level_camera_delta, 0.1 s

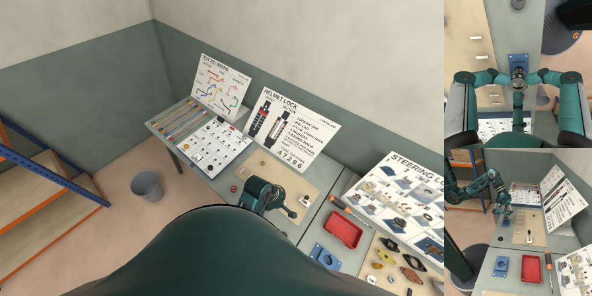R 177 714 202, 1 100 0, -97 1 -22, 28, tips 0 -22 135, 19 11 135, -20 11 135. Base. Camera 833, 0 82 57, 100 0 0

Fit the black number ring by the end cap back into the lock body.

R483500516500501501485t500503499i495496497m505496497 B500500500
